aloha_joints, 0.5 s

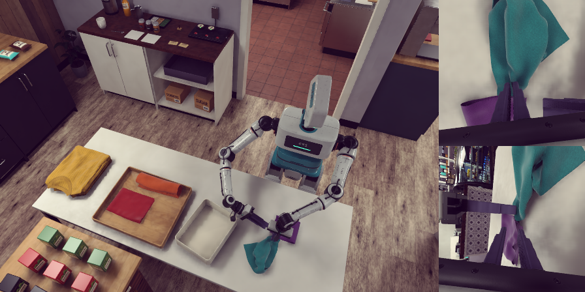R joints 47 39 -60 71 128 -58 2, 530 -73 53, 6 91 -40, -3 -40 -92, 26. L joints 79 0 -87 44 85 -79 44, 579 -4 33, 0 -11 -99, 0 -99 11, 6. Torso joints 361. Base. Camera 1346 -31 1721, -59 -24 -77, -37 93 -1
[1.373, -0.005, -1.526, 0.773, 1.477, -1.386, 0.768, 0.05, 0.827, 0.677, -1.056, 1.234, 2.237, -1.019, 0.040, 0.20, 0.361, 0.000, 0.000, 0.000]

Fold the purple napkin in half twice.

[1.411, 0.023, -1.516, 0.835, 1.494, -1.423, 0.801, 0.06, 0.831, 0.681, -1.056, 1.241, 2.236, -1.018, 0.048, 0.20, 0.359, 0.000, 0.000, 0.000]
